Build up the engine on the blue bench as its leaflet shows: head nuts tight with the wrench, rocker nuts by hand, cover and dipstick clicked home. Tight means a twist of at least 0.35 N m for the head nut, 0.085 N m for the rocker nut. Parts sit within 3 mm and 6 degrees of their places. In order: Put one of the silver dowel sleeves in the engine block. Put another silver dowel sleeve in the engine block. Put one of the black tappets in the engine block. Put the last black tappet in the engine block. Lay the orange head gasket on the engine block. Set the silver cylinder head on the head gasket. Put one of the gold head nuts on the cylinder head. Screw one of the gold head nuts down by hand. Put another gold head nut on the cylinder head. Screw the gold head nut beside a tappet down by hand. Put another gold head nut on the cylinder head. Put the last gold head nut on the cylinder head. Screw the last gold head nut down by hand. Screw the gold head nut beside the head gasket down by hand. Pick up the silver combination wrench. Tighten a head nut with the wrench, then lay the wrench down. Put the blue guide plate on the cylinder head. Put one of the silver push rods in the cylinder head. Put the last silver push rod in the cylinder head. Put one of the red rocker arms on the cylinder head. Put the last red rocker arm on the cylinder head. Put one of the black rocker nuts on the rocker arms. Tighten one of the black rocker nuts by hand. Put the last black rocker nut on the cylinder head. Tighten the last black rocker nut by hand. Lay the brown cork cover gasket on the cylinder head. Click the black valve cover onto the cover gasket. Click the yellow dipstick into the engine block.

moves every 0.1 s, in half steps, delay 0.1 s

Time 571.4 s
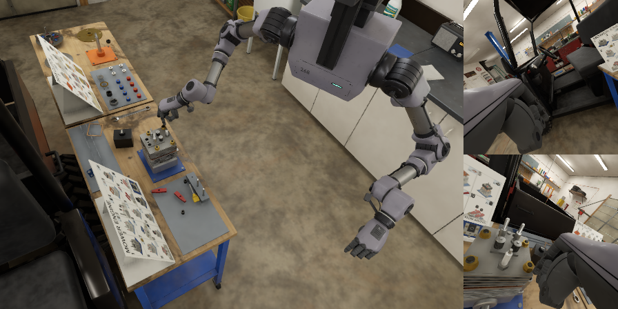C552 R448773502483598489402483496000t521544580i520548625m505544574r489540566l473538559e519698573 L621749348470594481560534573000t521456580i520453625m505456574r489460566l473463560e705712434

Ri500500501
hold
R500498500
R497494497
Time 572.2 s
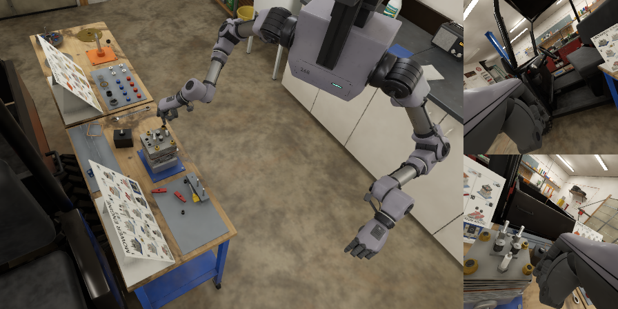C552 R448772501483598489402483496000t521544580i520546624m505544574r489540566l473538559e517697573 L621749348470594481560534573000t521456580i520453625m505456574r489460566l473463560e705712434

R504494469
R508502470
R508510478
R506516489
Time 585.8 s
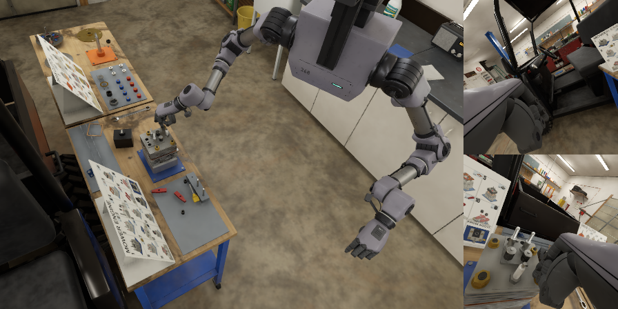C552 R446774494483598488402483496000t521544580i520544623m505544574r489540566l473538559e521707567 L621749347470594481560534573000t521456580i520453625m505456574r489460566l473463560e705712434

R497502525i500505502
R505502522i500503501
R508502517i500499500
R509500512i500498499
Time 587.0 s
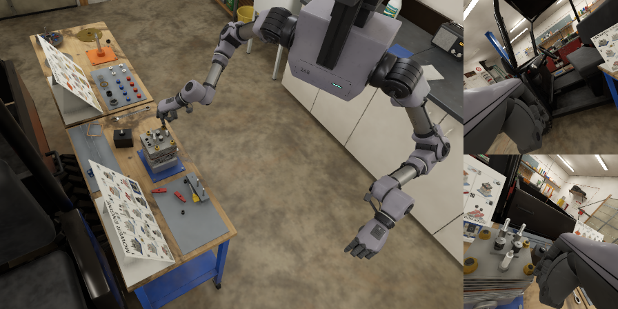C552 R447774501483598489402483496000t521544580i520546624m505544574r489540566l473538559e519700572 L621749348470594481560534573000t521456580i520453625m505456574r489460566l473463560e705712434

R502496500
R504492501
R504486499
R498484492i500501500
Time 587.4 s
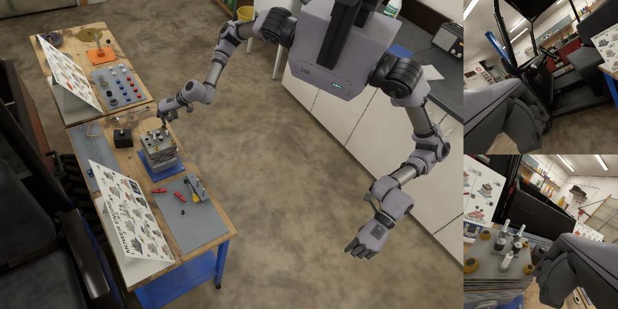C552 R448773501483598489402483496000t521544580i520545624m505544574r489540566l473538559e519699572 L621749348470594481560534573000t521456580i520453625m505456574r489460566l473463560e705712434

R496484482
R502488471
R506498470
R509510476
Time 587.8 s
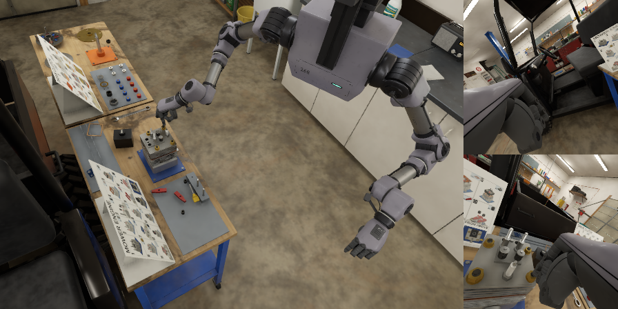C552 R448770496483598489402483496000t521544580i520545624m505544574r489540566l473538559e518700571 L621749348470594481560534573000t521456580i520453625m505456574r489460566l473463560e705712434

R507516484
R503518493
R498514500
R495508503
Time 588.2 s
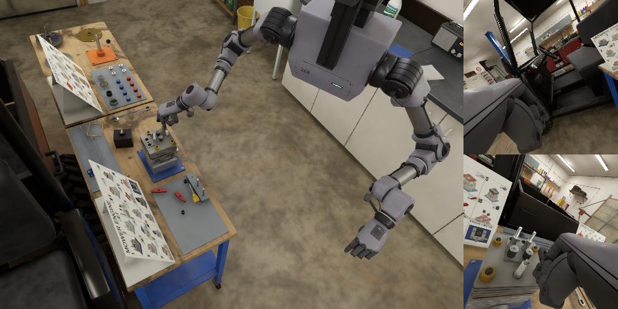C552 R449773494483598489402483496000t521544580i520544623m505544574r489540566l473538559e523708567 L621749348470594481560534573000t521456580i520453625m505456574r489460566l473463560e705712434

R491504504
R485502505i500505502
R481500508
R480500512
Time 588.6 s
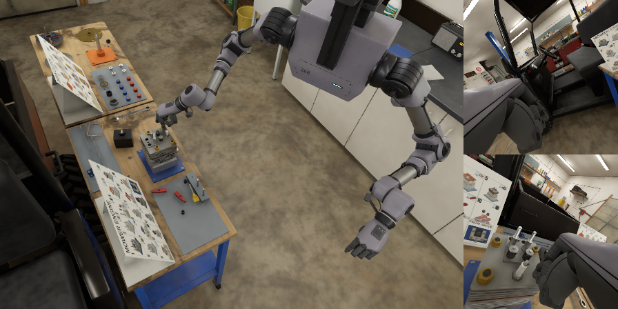C552 R447774493484598488402483496000t521543581i520542623m505544574r489540566l473538559e523708567 L621749347470594481560534573000t521456580i520453625m505456574r489460566l473463560e705712434

R483500518
R488502521i500505502
R494502522
R502502520
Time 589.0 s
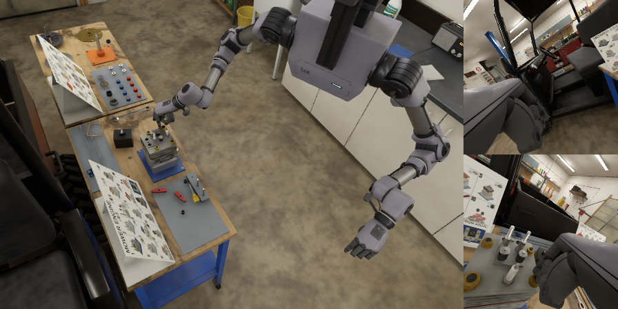C552 R444774496483598489402483496000t521544580i521550626m505544574r489540566l473538559e520705568 L620749348470594481560534573000t521456580i520453625m505456574r489460566l473463560e705712434

R505500515i500499500
R509500512i500498499
R512500510
R516500509i500499500
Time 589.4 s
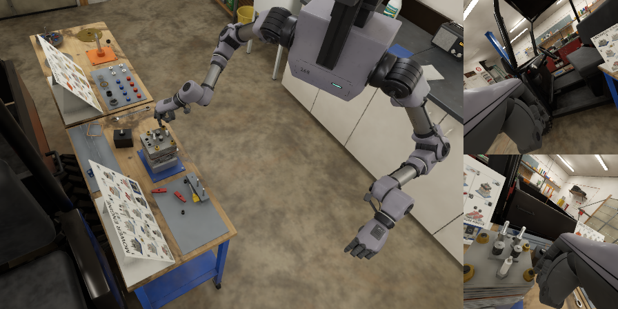C552 R445774500483598489402483496000t521544580i521552626m505544574r489540566l473538559e519701570 L620749348470594481560534573000t521456580i520453625m505456574r489460566l473463560e705712434

R515498505i500497499
R511492504i500497499
R504488499
R498484490
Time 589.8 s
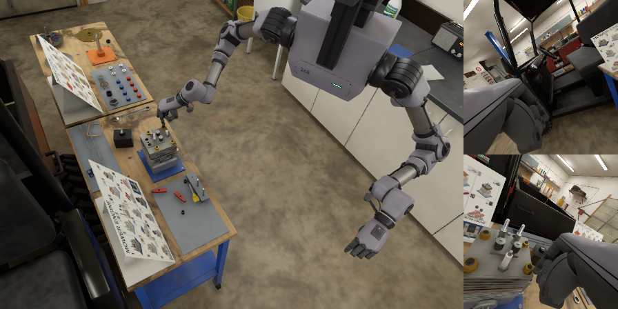C552 R448773501483598489402483496000t521544580i521549625m505544574r489540566l473538559e519699573 L621749348470594481560534573000t521456580i520453625m505456574r489460566l473463560e705712434

R498486480i500496499
R501488467i500497499
R505498468i500499500
R509508476
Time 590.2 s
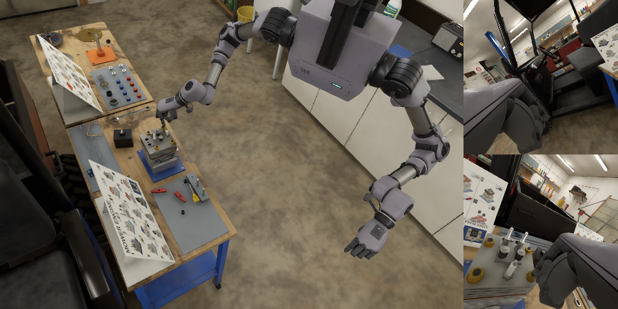C552 R448770496483598489402483496000t521544580i520545624m505544574r489540566l473538559e518700571 L621749348470594481560534573000t521456580i520453625m505456574r489460566l473463560e705712434

R507516486
R503518495
R498514500
R495508503
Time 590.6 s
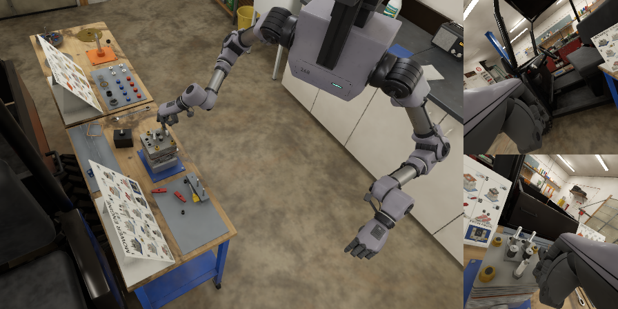C552 R449773494483598489402483496000t521544580i520547624m505544574r489540566l473538559e523708567 L621749348470594481560534573000t521456580i520453625m505456574r489460566l473463560e705712434

R491502504
R484500503i500501500
R483500506
R482500510
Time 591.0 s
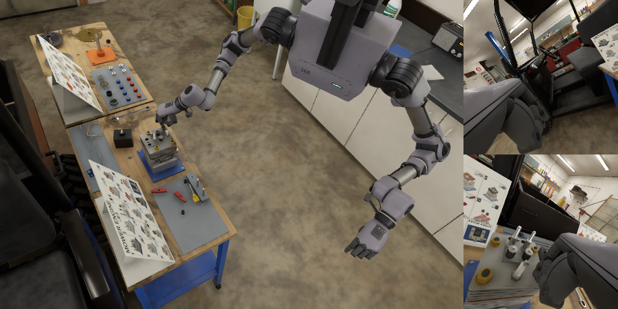C552 R447774494483598488402483496000t521544580i520542622m505544574r489540566l473538559e523708567 L621749347470594481560534573000t521456580i520453625m505456574r489460566l473463560e705712434

R485500517i501508503
R486500521
R493502526i501507503
R501504522
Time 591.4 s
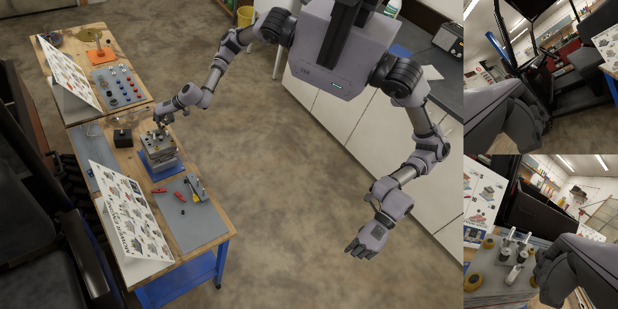C552 R444774496483598489402483496000t521544580i521550625m505544574r489540566l473538559e520706567 L620749348470594481560534573000t521456580i520453625m505456574r489460566l473463560e705712434

R505502515i500499500
R507500515i500498499
R511500512i500497499
R514500509i500499500
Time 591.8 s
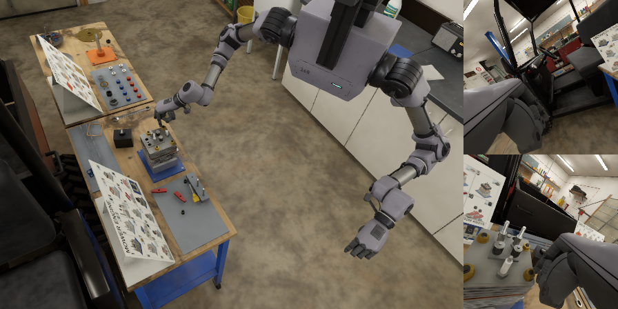C552 R445774500483598489402483496000t521544580i521552626m505544574r489540566l473538559e519702570 L620749348470594481560534573000t521456580i520453625m505456574r489460566l473463560e705712434

R515498505i500499500
R511492504i500498499
R504488499i500495498
R498482492
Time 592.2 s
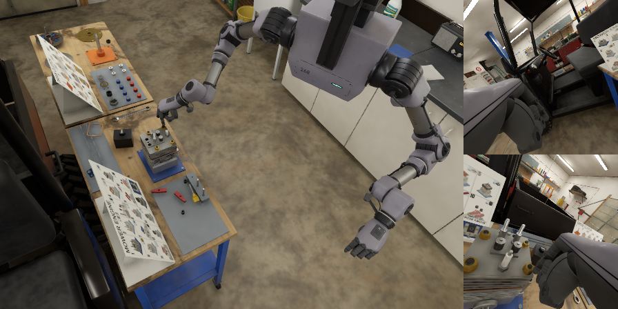C552 R448773501483598489402483496000t521544580i521550625m505544574r489540566l473538559e519699573 L621749348470594481560534573000t521456580i520453625m505456574r489460566l473463560e705712434

R498484482i500497499
R502488469i500499500
R507498468
R509508474
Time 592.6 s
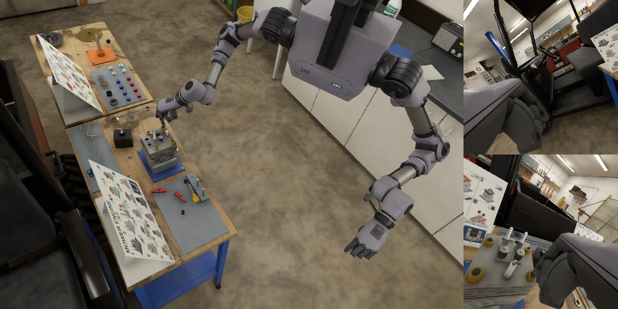C552 R448770496483598489402483496000t521544580i520547624m505544574r489540566l473538559e518700571 L621749348470594481560534573000t521456580i520453625m505456574r489460566l473463560e705712434

R507516484
R503520493
R498516500
R493508504
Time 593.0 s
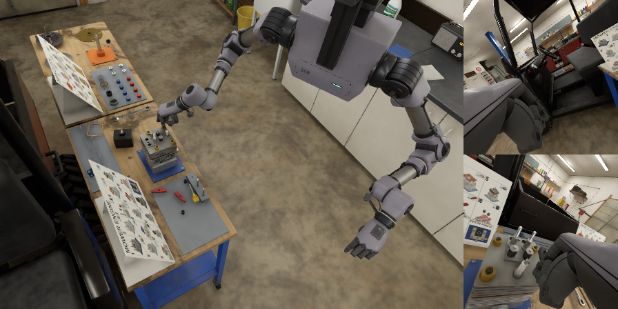C552 R449774494483598489402483496000t521544580i520547624m505544574r489540566l473538559e524708567 L621749348470594481560534573000t521456580i520453625m505456574r489460566l473463560e705712434

R489504504i500501500
R487502505
R485500505i500502501
R484500510i500505502
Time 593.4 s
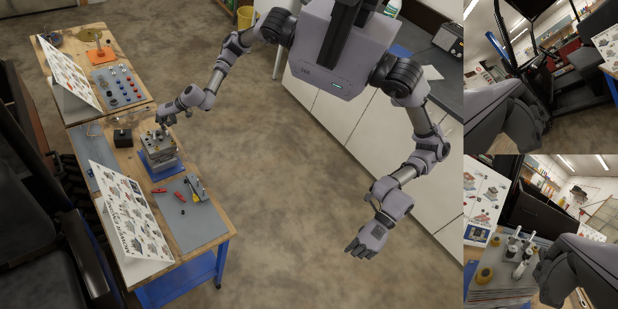C552 R447774494483598488402483496000t521544580i520543622m505544574r489540566l473538559e523708567 L621749347470594481560534573000t521456580i520453625m505456574r489460566l473463560e705712434

R483500516
R486500521
R493500524i500504501
R501502522i500503501
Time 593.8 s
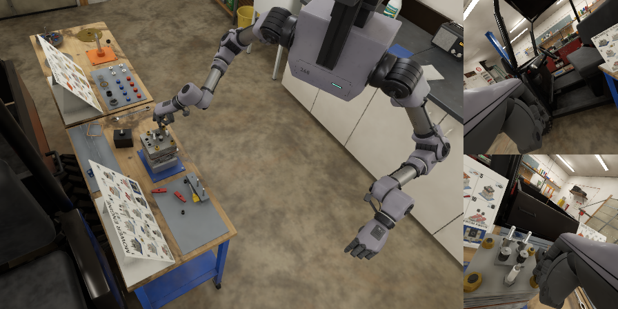C552 R444774496483598488402483496000t521544580i520548625m505544574r489540566l473538559e520706567 L620749347470594481560534573000t521456580i520453625m505456574r489460566l473463560e705712434

R506502519
R510500518i500501500
R513500512i500499500
R516500507
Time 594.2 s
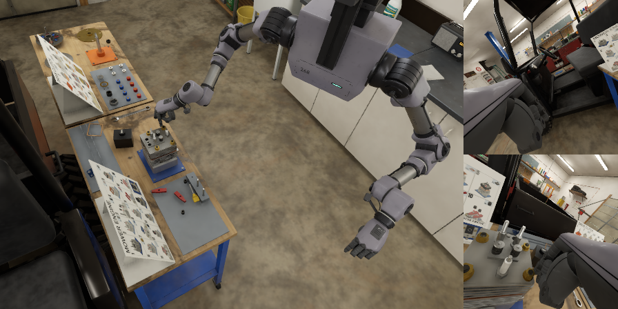C552 R445774500483598489402483496000t521544580i521549625m505544574r489540566l473538559e519702570 L621749348470594481560534573000t521456580i520453625m505456574r489460566l473463560e705712434

R515500503
Ri500498499
Ri500494498
hold
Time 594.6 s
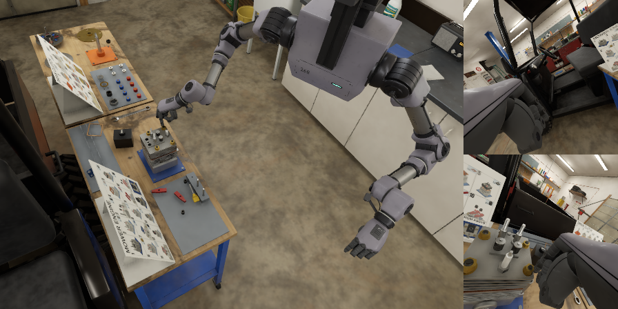C552 R447774501483598489402483496000t521544580i521553626m505544574r489540566l473538559e519700572 L620749348470594481560534573000t521456580i520453625m505456574r489460566l473463560e705712434

Ri499491497
hold
Ri499493498
hold
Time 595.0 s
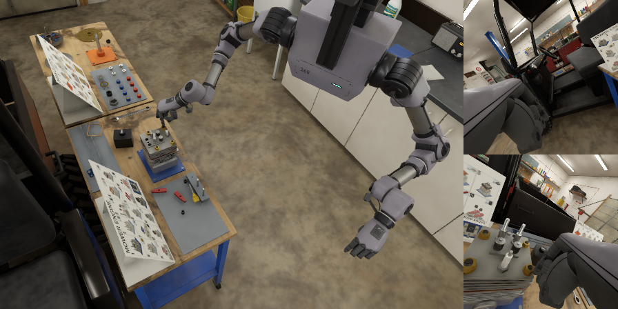C552 R447774501483598489402483496000t521544580i520548625m505544574r489540566l473538559e519700572 L620749348470594481560534573000t521456580i520453625m505456574r489460566l473463560e705712434

R504496499
R504490501i500499500
R500484498
R496480489i500501500
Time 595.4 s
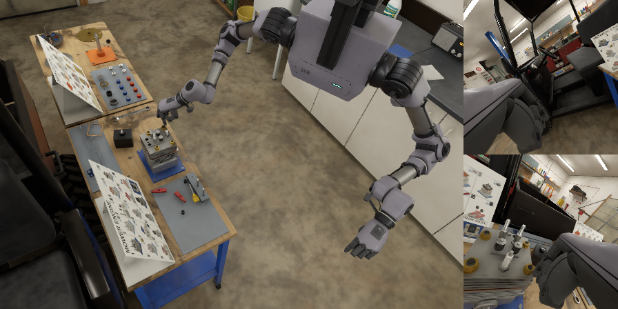C552 R448773501483598489402483496000t521544580i520544623m505544574r489540566l473538559e519699573 L621749348470594481560534573000t521456580i520453625m505456574r489460566l473463560e705712434

R499484476i500503501
R504492469
R506504470i500501501
R508512478i500501500
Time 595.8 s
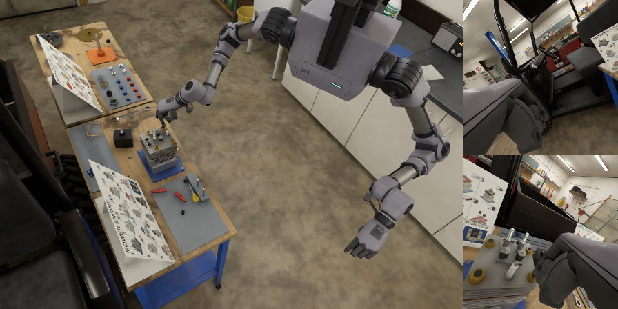C552 R448770496483598489402483496000t521544580i520546624m505544574r489540566l473538559e518701571 L621749348470594481560534573000t521456580i520453625m505456574r489460566l473463560e705712434

R506518489
R503520497
R498514502
R493506504
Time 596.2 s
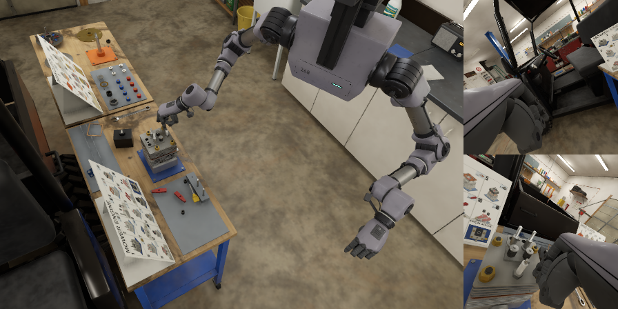C552 R449774494483598489402483496000t521544580i520545624m505544574r489540566l473538559e524708567 L621749348470594481560534573000t521456580i520453625m505456574r489460566l473463560e705712434

R487502505
R484500503i500502501
R483500508
R482500512i500503501
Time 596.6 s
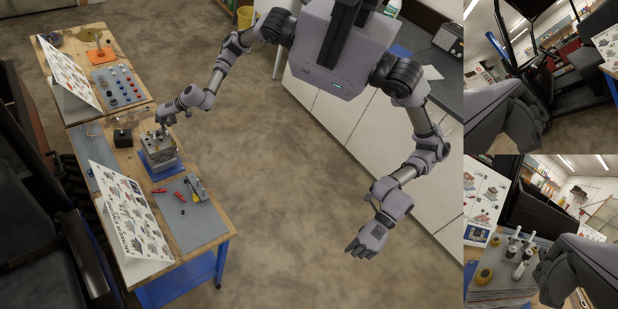C552 R447774494483598488402483496000t521543581i520543623m505544574r489540566l473538559e523708567 L621749347470594481560534573000t521456580i520453625m505456574r489460566l473463560e705712434

R485500517i500505502
R489500525i501507503
R497502525i500503501
R502502520
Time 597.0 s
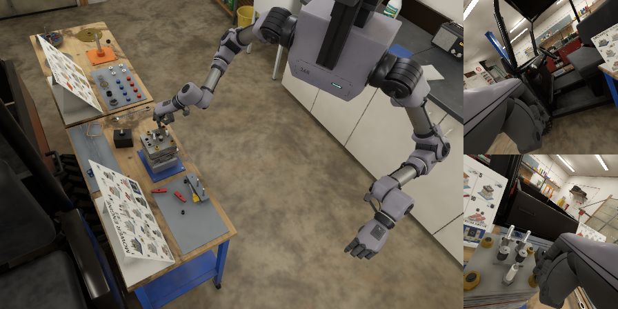C552 R444774497483598489402483496000t521544580i521550626m505544574r489540566l473538559e520705568 L620749348470594481560534573000t521456580i520453625m505456574r489460566l473463560e705712434

R507500515
R511500512
R514500509i500499500
R518500506i500498499
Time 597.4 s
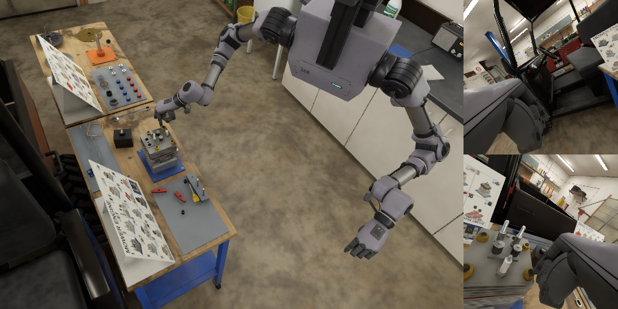C552 R445774500483598489402483496000t521544580i521550626m505544574r489540566l473538559e519702571 L620749348470594481560534573000t521456580i520453625m505456574r489460566l473463560e705712434

R515496505i500497499
R509490502
R501484496i500497499
R496480489
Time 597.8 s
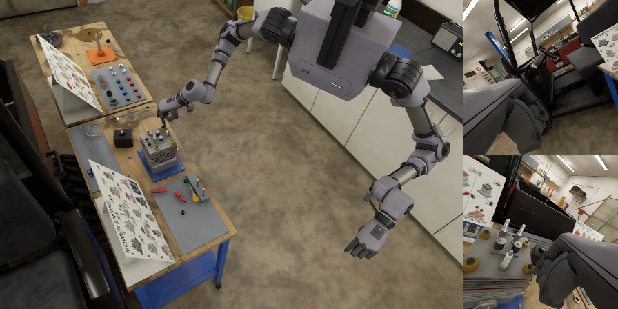C552 R448773501483598489402483496000t521544580i520548625m505544574r489540566l473538559e519699573 L621749348470594481560534573000t521456580i520453625m505456574r489460566l473463560e705712434

R497484478
R504492469i500501500
R507502468
R509512476
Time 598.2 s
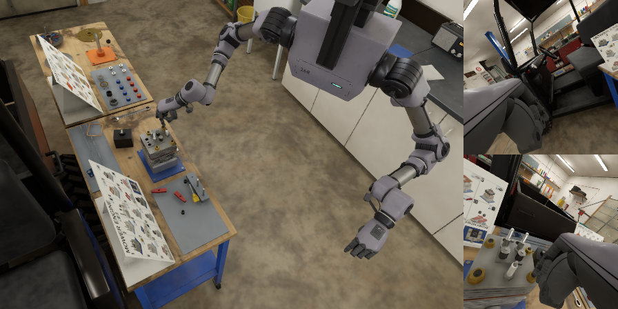C552 R448770496483598489402483496000t521544580i520546624m505544574r489540566l473538559e518700571 L621749348470594481560534573000t521456580i520453625m505456574r489460566l473463560e705712434

R504518489i500498500
R502522498
R497514503
R493506506i500501501
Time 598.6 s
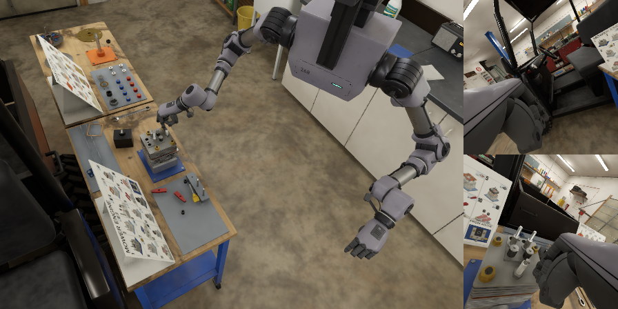C552 R449774494483598489402483496000t521544580i520545624m505544574r489540566l473538559e524708567 L621749348470594481560534573000t521456580i520453625m505456574r489460566l473463560e705712434

R489502504i500501501
R485500505i500503501
R483500508
R484500512i500503501
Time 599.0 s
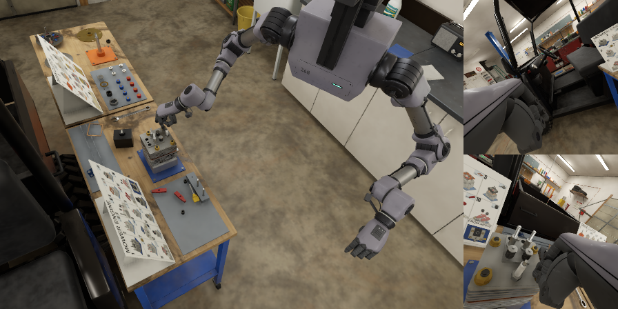C552 R447774494483598488402483496000t521544580i520543623m505544574r489540566l473538559e523708567 L621749347470594481560534573000t521456580i520453625m505456574r489460566l473463560e705712434

R485500517i500504502
R489500525i500504502
R495500526
R503502522i500501500
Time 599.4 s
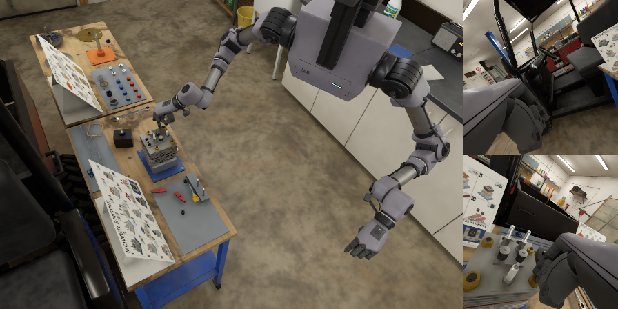C552 R444774497483598489402483496000t521544580i521550626m505544574r489540566l473538559e520706568 L620749348470594481560534573000t521456580i520453625m505456574r489460566l473463560e705712434

R507500515i500499500
R511500512
R514500509
R516500507i500498499
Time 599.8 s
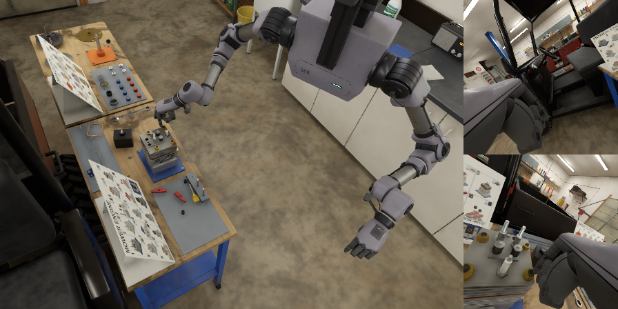C552 R445774500483598489402483496000t521544580i521552626m505544574r489540566l473538559e519702571 L620749348470594481560534573000t521456580i520453625m505456574r489460566l473463560e705712434

R513496505i500495498
R509492502i500495498
R501484496i500496499
R497480488i500497499
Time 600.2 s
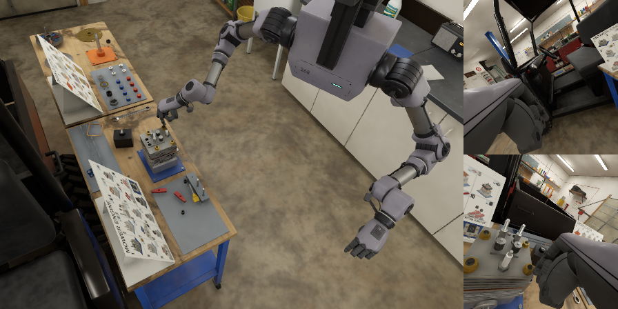C552 R448773501483598489402483496000t521544580i520547624m505544574r489540566l473538559e519699573 L621749348470594481560534573000t521456580i520453625m505456574r489460566l473463560e705712434

R499482478i500499500
R504490469i500501500
R506504470i500502501
R508514478
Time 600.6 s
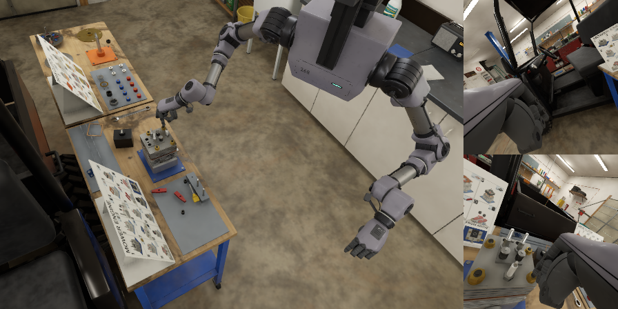C552 R448770496483598489402483496000t521544580i520546624m505544574r489540566l473538559e518700571 L621749348470594481560534573000t521456580i520453625m505456574r489460566l473463560e705712434

R506520489
R503520497
R498514502
R493506506
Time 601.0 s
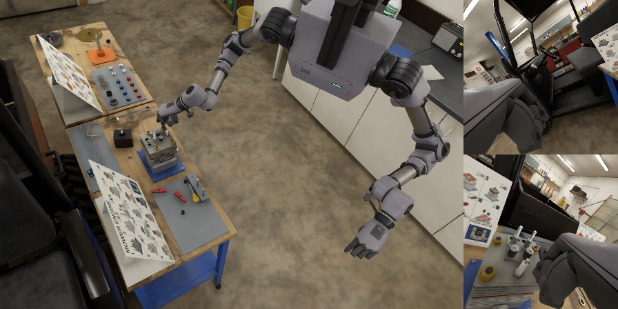C552 R449774494483598489402483496000t521544580i520547625m505544574r489540566l473538559e524708567 L621749348470594481560534573000t521456580i520453625m505456574r489460566l473463560e705712434

R487502505
R483500506
R483500508
R484500514
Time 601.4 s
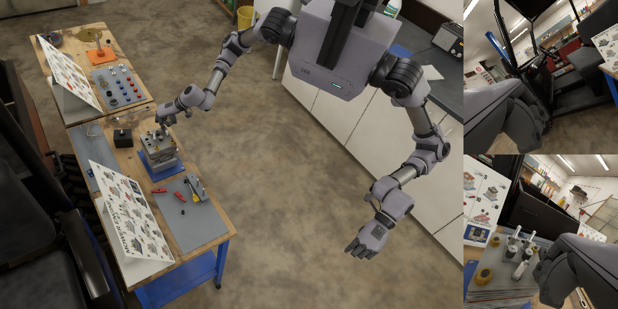C552 R447774494483598488402483496000t521544580i520545624m505544574r489540566l473538559e523708567 L621749347470594481560534573000t521456580i520453625m505456574r489460566l473463560e705712434

R486500519i500504501
R490500522
R498502521
R504502520i500501500
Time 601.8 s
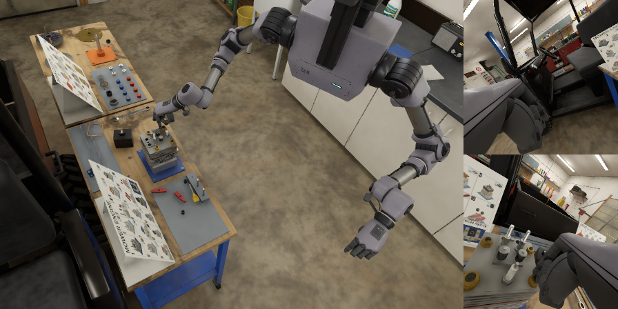C552 R444774497483598489402483496000t521544580i521549625m505544574r489540566l473538559e520705568 L620749348470594481560534573000t521456580i520453625m505456574r489460566l473463560e705712434

R508502519
R512502516
R514500509
R517500504i500500501
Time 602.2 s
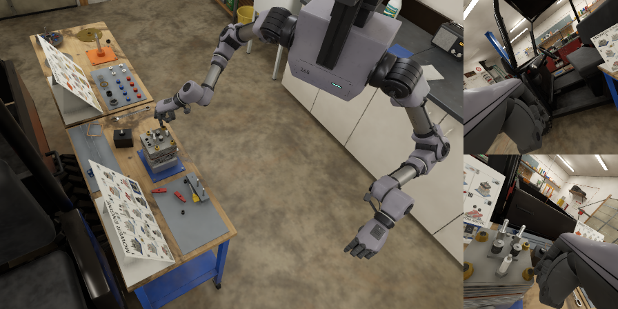C552 R445774500483598489402483496000t521544580i520548625m505544574r489540566l473538559e519702570 L620749348470594481560534573000t521456580i520453625m505456574r489460566l473463560e705712434

R513500501
Ri500499500
Ri500501500
Ri500499500
hold
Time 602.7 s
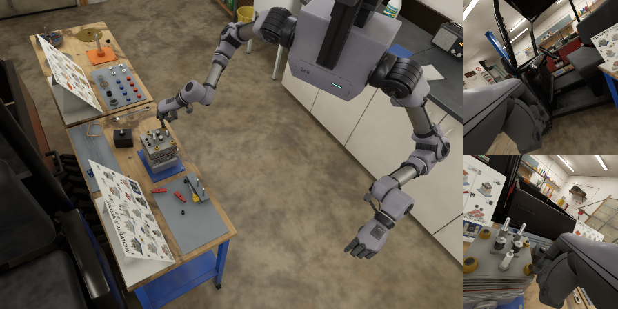C552 R447774501483598489402483496000t521544580i521550626m505544574r489540566l473538559e520701572 L621749348470594481560534573000t521456580i520453625m505456574r489460566l473463560e705712434

R502496502i500497499
R504490501i500496499
R501482496i500495498
R497478486
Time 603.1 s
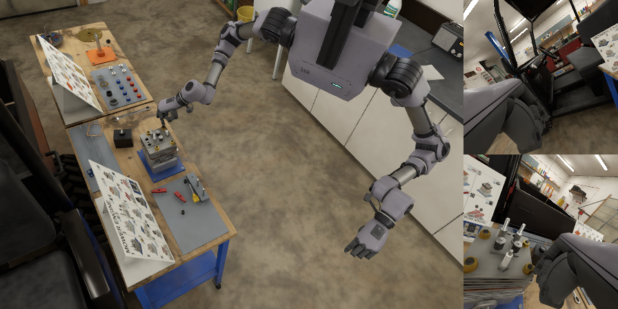C552 R448774501483598489402483496000t521544580i521549625m505544574r489540566l473538559e519699572 L621749348470594481560534573000t521456580i520453625m505456574r489460566l473463560e705712434

R499484476i500497499
R504492469i500499500
R508504472i500501500
R508512478
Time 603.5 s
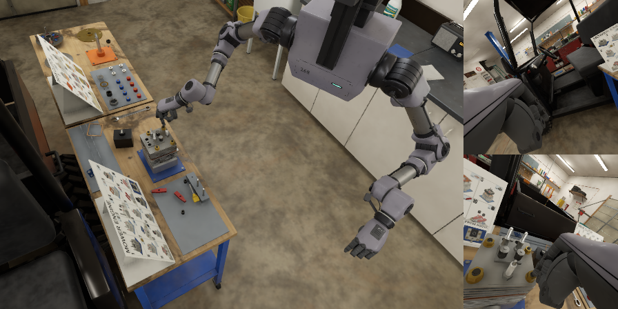C552 R448770497483598489402483496000t521544580i520545624m505544574r489540566l473538559e519701571 L621749348470594481560534573000t521456580i520453625m505456574r489460566l473463560e705712434

R504518489
R501520496
R497514503
R493508506
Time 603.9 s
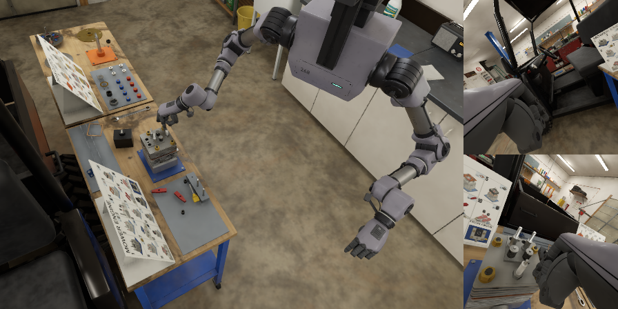C552 R449773493483598489402483496000t521544580i520545624m505544574r489540566l473538559e524708567 L621749348470594481560534573000t521456580i520453625m505456574r489460566l473463560e705712434

R487502505
R484500503i500502501
R483498508i500505502
R484500514
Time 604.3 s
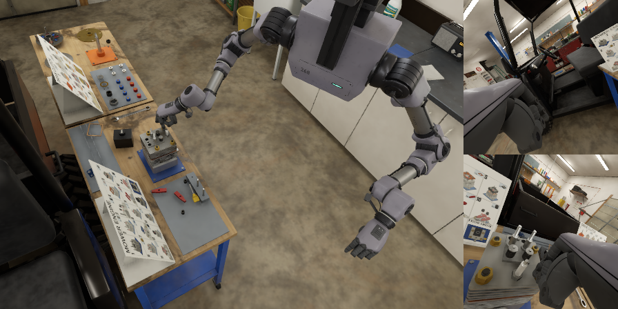C552 R447774494483598488402483496000t521543581i520543623m505544574r489540566l473538559e523708566 L621749347470594481560534573000t521456580i520453625m505456574r489460566l473463560e705712434

R486500519i500505502
R490500522i500504502
R498500519
R503502516i500499500
